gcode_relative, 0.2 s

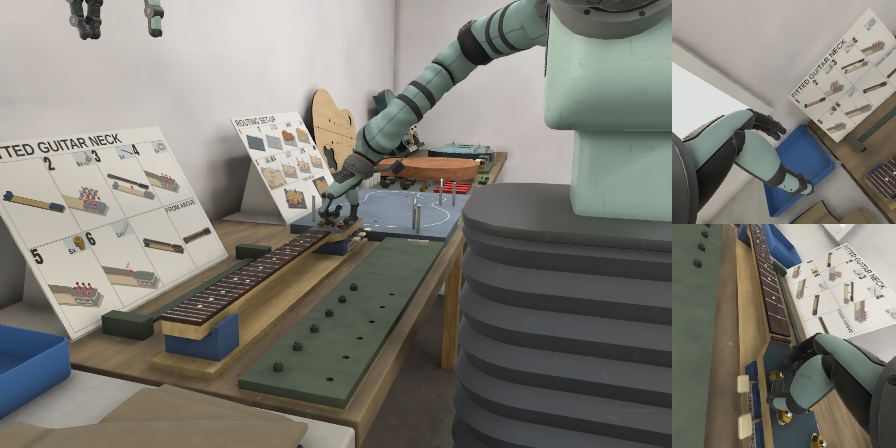R 445 -285 49, 0 0 -100, 69 72 1, 9, tips 14 24 91, 14 55 92, 6 37 62. L 502 254 389, 0 0 -100, -100 0 0, 70, tips 12 2 105, 18 -80 105, 3 -81 105. Base. Camera 77 774 329, 32 -92 -24, -94 -33 0

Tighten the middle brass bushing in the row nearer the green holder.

T1 G91 G1 X0.5 Y-0.5 Z6.4 A0.0 B0.0 C3.2 S8.4
